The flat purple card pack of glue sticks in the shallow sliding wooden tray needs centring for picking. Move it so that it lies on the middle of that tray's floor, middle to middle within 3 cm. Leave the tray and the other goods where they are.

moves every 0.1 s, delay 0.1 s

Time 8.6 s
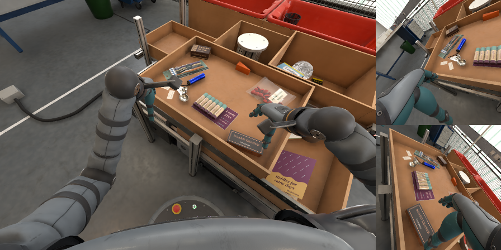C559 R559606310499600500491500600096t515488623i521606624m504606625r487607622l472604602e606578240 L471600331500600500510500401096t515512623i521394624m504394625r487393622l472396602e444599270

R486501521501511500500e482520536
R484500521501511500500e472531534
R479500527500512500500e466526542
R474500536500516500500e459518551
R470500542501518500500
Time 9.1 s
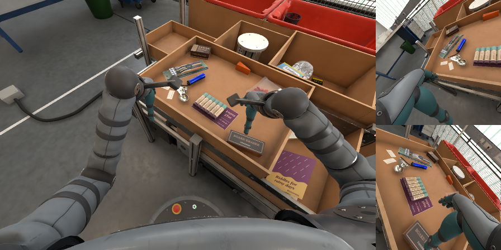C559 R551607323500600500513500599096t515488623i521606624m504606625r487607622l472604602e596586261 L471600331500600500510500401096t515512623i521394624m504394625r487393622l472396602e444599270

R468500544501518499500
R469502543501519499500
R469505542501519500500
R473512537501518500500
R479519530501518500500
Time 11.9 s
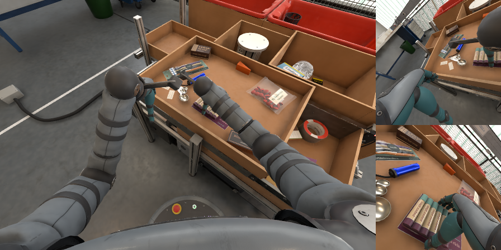C559 R528633357500600500567500574095t515491624i521601625m504602626r487601621l472598606e555593286 L471600331500600500510500401096t515512623i521394624m504394625r487393622l472396602e444599269

R501496499500500499500t501540501i499479503m500490500
R501490500t501539500i499477503m500489500
R500483500i500476503r501493501
R500478499
R500478499i500478503r501493501
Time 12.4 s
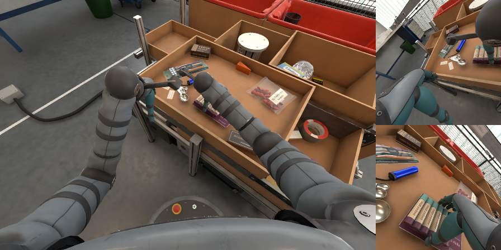C559 R528628357501600500567500574091t515495625i521601625m504601626r487601621l472598606e555592287 L471600331500600500510500401096t515512623i521394624m504394625r487393622l472396602e444599269

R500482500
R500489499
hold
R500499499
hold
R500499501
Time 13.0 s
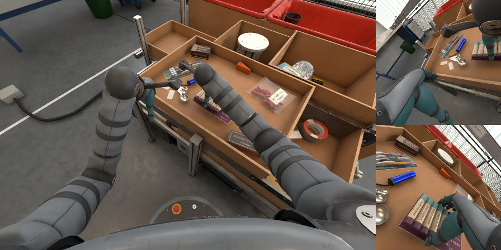C559 R528622357501600500567500574091t515495625i521601625m504601626r487601621l472598606e555590289 L471600331500600500510500401096t515512623i521394624m504394625r487393622l472396602e444599269

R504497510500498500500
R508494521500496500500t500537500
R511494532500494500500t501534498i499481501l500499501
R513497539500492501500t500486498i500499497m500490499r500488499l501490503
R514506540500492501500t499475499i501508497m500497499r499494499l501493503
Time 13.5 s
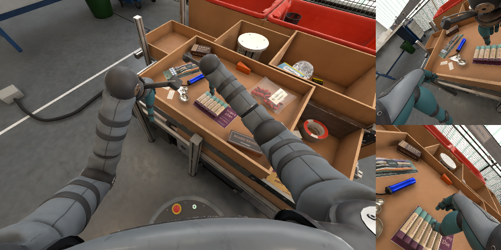C559 R531620366501600499563500578040t516531625i520580628m504591626r488594622l472598606e554585293 L471600331500600500510500401096t515512623i521394624m504394625r487393622l472396602e444599269

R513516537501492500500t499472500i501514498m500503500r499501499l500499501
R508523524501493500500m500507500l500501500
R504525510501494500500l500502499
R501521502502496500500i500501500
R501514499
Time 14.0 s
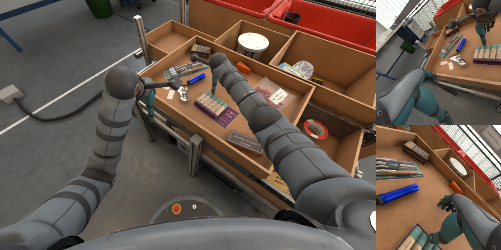C559 R537629382500600499551501586076t514501624i521592625m504592625r487592621l473591608e549578298 L471600331500600500510500401096t515512623i521394624m504394625r487393622l472396602e444599269

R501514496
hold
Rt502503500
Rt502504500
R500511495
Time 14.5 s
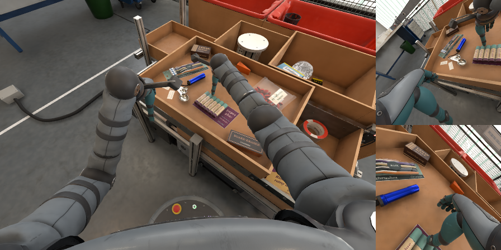C559 R537630383498600499550501586078t514499624i521592625m504592625r487592621l473591609e549577299 L471601331500600500510500401096t515512623i521394624m504394625r487393622l472396602e444599270

R500502495t503505501
R500490495501501498500t503502501i500502500m500502500r500503500l499505498
R498474490502504498500t502494501i500508500m500508500r500508500l499509496
R495464482502507498500t500486499i500509500m500513500r501510500l500509496e511502498
R490473469501508499500t499487498i500508500m500511500r500511500
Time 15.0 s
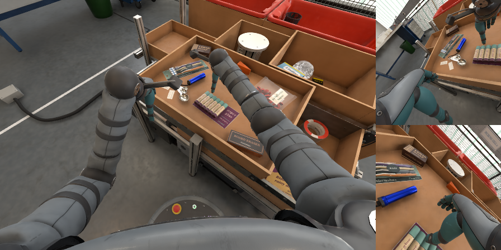C559 R536622380500600500554500584084t516498625i521598625m504597625r487598621l473595607e551578297 L471600331500600500510500401096t515512623i521394624m504394625r487393622l472396602e444599269

R487487459500509499500i500506499r500507500l499507497
R487499458500509499500l499507496
R489506464499509499500
R492510474499508500500
R494510483499506500500
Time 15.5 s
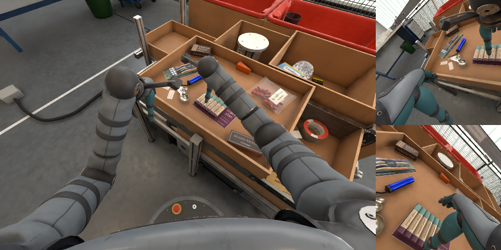C559 R530619361501600501567498575096t516488623i521606624m504606625r487607621l472604602e555587291 L471600331500600500510500401096t515512623i521394624m504394625r487393622l472396602e444599269

R497506491l500499501
R499502497499501500500l500500501
R500500499
hold
hold
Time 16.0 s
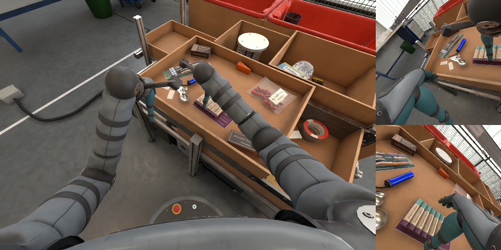C559 R529621358501600500570499572096t515488623i521606624m504606625r487607621l472603603e554589290 L471600331500600500510500401096t515512623i521394624m504394625r487393622l472396602e444599269

R500512501
R501524502500501501500
R501526501
R500520500t500508502i500498501m500497500r500496500l500497502
R500512499501500501500t500510501i500492501m500491500r500491500l500493504
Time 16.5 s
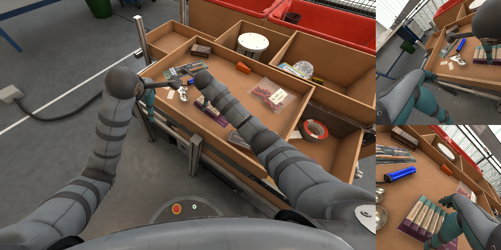C559 R529631359500600499570500571096t515488623i521606624m504606625r487607621l472603603e553591288 L471600331500600500510500401096t515512623i521394624m504394625r487393622l472396602e444599269

R500505499i500489501m500488500r500487500l500492504
Rt500508502i500495501m500499500r500498500l500498501
Rt500524504i499492503m500498501r500497501
Rt500539502i499486504m500495501r500495501
R501500499t501543500i499481504m500491501
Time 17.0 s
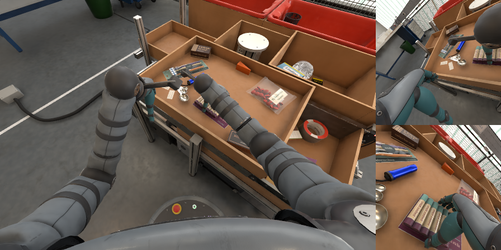C559 R529632359499600500570500571094t515493624i521603625m504602625r487601621l472597606e553592287 L471600331500600500510500401096t515512623i521394624m504394625r487393622l472396602e444599270

R501497499t501540500i500478504
R501491499m501490501r501493501
R501483499e502493506
R500478500e502491508
R500478500
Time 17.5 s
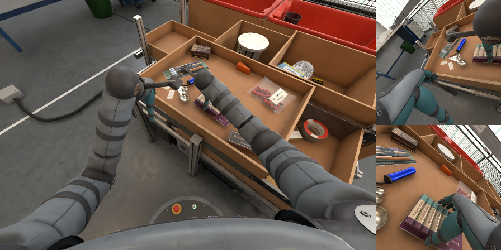C559 R529628359500600500570500571091t516496625i521603625m504601626r487601621l472597606e553591288 L471600331500600500510500401096t515512623i521394624m504394625r487393622l472396602e444599269

R500482499
R500489499
hold
hold
R504496510500498500500
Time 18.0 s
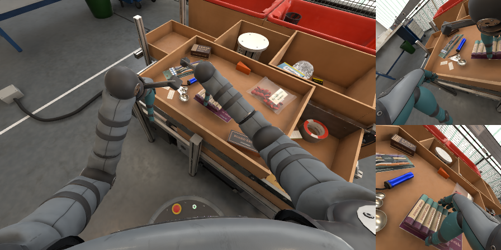C559 R529622359500600500570500571091t516496625i521603625m504601626r487601621l472597606e554589290 L471600331500600500510500401096t515512623i521394624m504394625r487393622l472396602e444599269

R507494521500495500500
R510493531500493500500
R512496537500492500500
R513506537501491500500
R511516533501490500500
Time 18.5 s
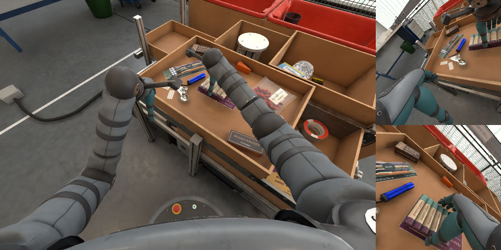C559 R534620374500600499562501579091t516496625i521603625m504601626r487601621l472597606e553582295 L471600331500600500510500401096t515512623i521394624m504394625r487393622l472396602e444599269

R507523520501491500500
R503524508501493499500
R500520501501496499500
R500513499501498500500
R500506499
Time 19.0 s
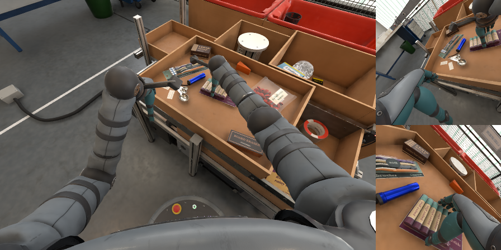C559 R537632382500600499552500586091t516496625i521603625m504601626r487601621l472597606e549578297 L471600331500600500510500401096t515512623i521394624m504394625r487393622l472396602e444599269

hold
hold
hold
R500503497t500521502i500488503m500495500r500496501
Rt500502500i500499500m500499500r500499500
Rt500499500i500501500m500501500r500501500
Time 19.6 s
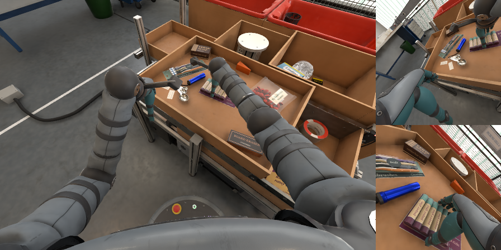C559 R537632382500600500551500586093t516495625i521603625m504602626r487601621l472597606e549579297 L471600331500600500510500401096t515512623i521394624m504394625r487393622l472396602e444599269

R499501496t500499500i500501500m500502500r500502500l500502499
R499495496t500500501m500502500r500503500
R500487497t500499500m500502500r500503500l500503498
R501474497
R500464496t500498499r500503500l500504498
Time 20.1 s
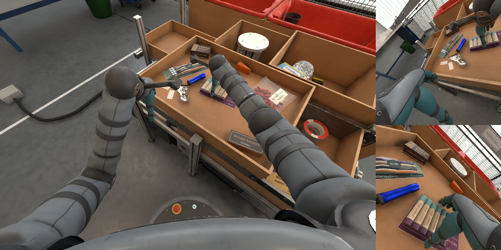C559 R537628382500600500551500586096t515491624i521604625m504604626r487605621l473598606e549579297 L471600331500600500510500401096t515512623i521394624m504394625r487393622l472396602e444599269

R500458493t500497499i500501500m500501500l499507497
R501455488r500501500e513491503
R501460478m500501500e518497499
R502470471
R502483471
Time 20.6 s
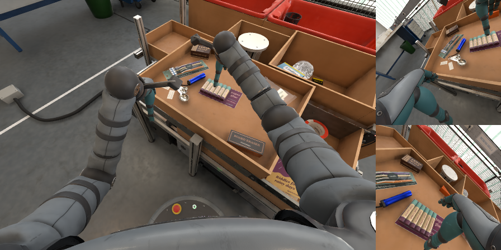C559 R537607374500600501551499586096t515488623i521604625m504606626r487607621l472602603e557577297 L471600331500600500510500401096t515512623i521394624m504394625r487393622l472396602e444599269

R501491476
R501496486
hold
hold
hold
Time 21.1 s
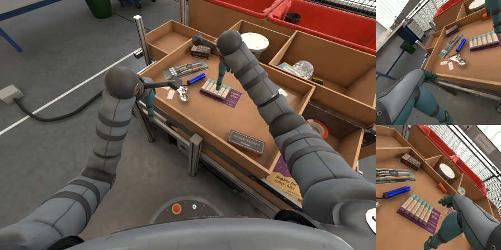C559 R538603367500600500551500586096t515488623i521604625m504606626r487607621l472603603e562580294 L471600331500600500510500401096t515512623i521394624m504394625r487393622l472396602e444599269

hold
hold
hold
hold
hold
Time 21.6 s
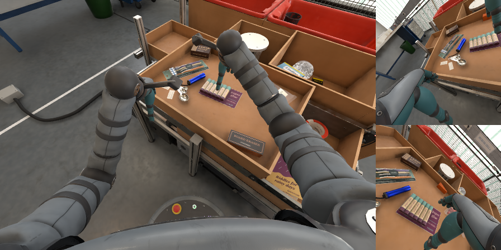C559 R538603367500600500551500586096t515488623i521604625m504606626r487607621l472603603e562580295 L471600331500600500510500401096t515512623i521394624m504394625r487393622l472396602e444599269

hold
hold
hold
hold
hold
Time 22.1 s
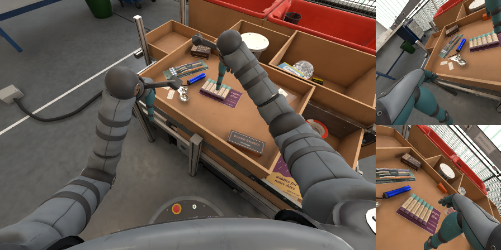C559 R538603367500600500551500586096t515488623i521604625m504606626r487607621l472603603e562580295 L471600331500600500510500401096t515512623i521394624m504394625r487393622l472396602e444599269

done
